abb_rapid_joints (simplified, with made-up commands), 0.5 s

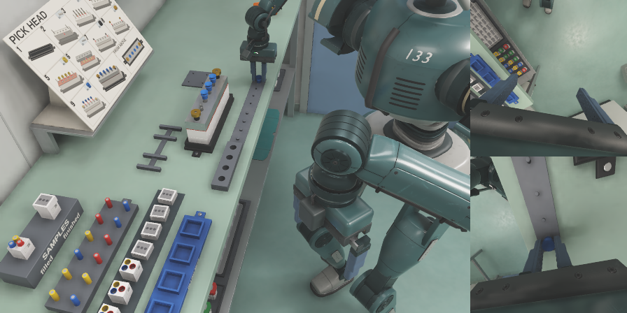R joints 62 130 -105 127 -98 50 -48, 112 -510 14, 0 0 -100, 71 -70 0, 21. L joints 99 46 -77 96 -81 109 -128, 466 229 265, 0 0 -100, 0 100 0, 110. Torso joints 429. Base. Camera 745 491 822, -33 -63 -70, -86 51 -6
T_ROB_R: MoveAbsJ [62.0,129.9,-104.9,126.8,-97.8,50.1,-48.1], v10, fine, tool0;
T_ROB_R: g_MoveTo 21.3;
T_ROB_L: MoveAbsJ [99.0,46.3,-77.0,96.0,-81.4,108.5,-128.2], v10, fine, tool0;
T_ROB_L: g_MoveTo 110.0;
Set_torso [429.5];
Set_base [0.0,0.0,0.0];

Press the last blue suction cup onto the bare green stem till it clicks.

T_ROB_R: MoveAbsJ [61.2,132.6,-100.5,128.4,-94.4,53.1,-50.0], v40, fine, tool0;
T_ROB_R: g_MoveTo 9.3;
T_ROB_L: MoveAbsJ [98.9,46.4,-77.0,96.0,-81.4,108.5,-128.2], v10, fine, tool0;
Set_base [-0.1,-0.1,0.0];
